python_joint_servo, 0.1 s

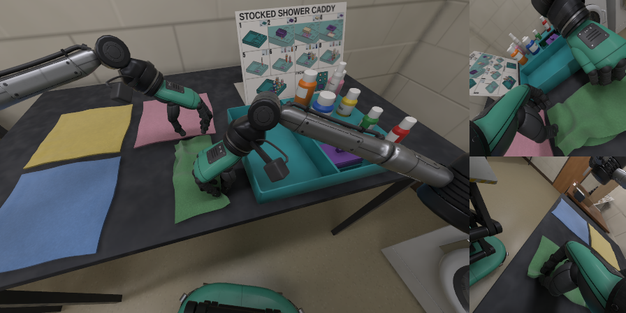R joints 79 26 -72 110 91 -72 -33, 371 78 26, 0 0 -100, -35 94 0, 1, tips 16 30 124, 21 46 124, 7 46 125, -13 47 122, -27 49 110. L joints 98 62 -82 104 107 -62 -32, 521 163 79, 0 0 -100, -34 94 0, 40, tips 15 -19 124, 21 -74 125, 4 -74 125, -13 -75 122, -28 -77 110. Torso joints 170. Base. Head 6 37. Camera 181 9 387, 64 8 -77, 10 -100 -2
right.servo_j([1.381, 0.453, -1.265, 1.914, 1.596, -1.249, -0.576])
right.gripper.move(0.001)
right.move_thumb(0.016, 0.030, 0.124)
right.move_index(0.021, 0.046, 0.124)
right.move_middle(0.007, 0.046, 0.125)
right.move_ring(-0.013, 0.047, 0.122)
right.move_little(-0.027, 0.049, 0.110)
left.servo_j([1.711, 1.079, -1.428, 1.821, 1.869, -1.080, -0.550])
left.gripper.move(0.040)
left.move_thumb(0.015, -0.019, 0.124)
left.move_index(0.021, -0.074, 0.125)
left.move_middle(0.004, -0.074, 0.125)
left.move_ring(-0.013, -0.075, 0.122)
left.move_little(-0.028, -0.077, 0.110)
torso.move(0.170)
base.move(0.000, 0.000, 0.000)
head.move(0.100, 0.651)

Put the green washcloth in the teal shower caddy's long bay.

right.gripper.move(0.000)
right.move_thumb(0.018, 0.061, 0.112)
right.move_index(0.019, 0.030, 0.116)
right.move_middle(0.004, 0.038, 0.120)
right.move_little(-0.027, 0.050, 0.110)
left.servo_j([1.711, 1.053, -1.427, 1.813, 1.856, -1.075, -0.531])
left.move_index(0.021, -0.075, 0.125)
left.move_ring(-0.013, -0.074, 0.122)
left.move_little(-0.027, -0.076, 0.109)
head.move(0.098, 0.651)
